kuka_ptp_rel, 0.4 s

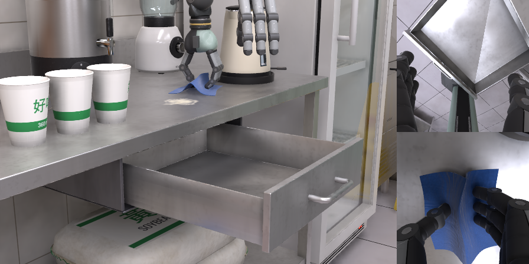R joints -61 139 23 81 -47 28 -28, 572 -452 838, -2 1 -100, -91 41 2, 29, tips 0 -25 144, 23 22 146, 0 22 146, -23 22 146. L joints 122 11 -119 89 -69 32 -104, 557 50 995, 0 0 -100, 0 -100 0, 126, tips 0 76 145, 23 -74 147, 0 -74 147, -23 -74 147. Torso joints 678. Camera 801 1039 1090, -14 -96 -25, -99 15 0

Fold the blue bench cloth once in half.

R: GRIP(8.8)
R: SET_thumb({thumb_x 0.0, thumb_y 8.2, thumb_z -1.2})
R: SET_index({index_x 0.0, index_y -5.2, index_z -0.1})
R: SET_middle({middle_x 0.0, middle_y -5.3, middle_z 0.0})
R: SET_ring({ring_x 0.0, ring_y -5.1, ring_z -0.1})
